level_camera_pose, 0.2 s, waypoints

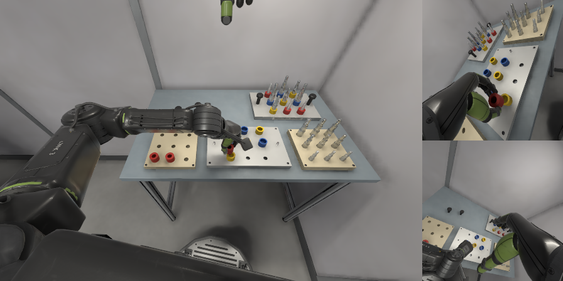R 32 55 325, 0 100 0, 18 0 98, 96, tips 15 -12 123, 21 106 124, 4 106 125, -13 107 122, -28 104 102. L 66 451 340, 0 100 0, -61 0 -79, 27, tips 15 -23 125, 24 -66 125, 6 -65 126, -9 -40 57, -21 -40 52. Base. Camera 550, 0 77 63, 100 0 0
R508514331500600500518500598096t500500500i500500500m500500500r500500500l500500500 L517613335500600500439500421027t500500500i500500500m500500500r500500500l500500500 B500500500

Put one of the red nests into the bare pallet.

L529613335500600500438500421013t500485496i499507498m500508497
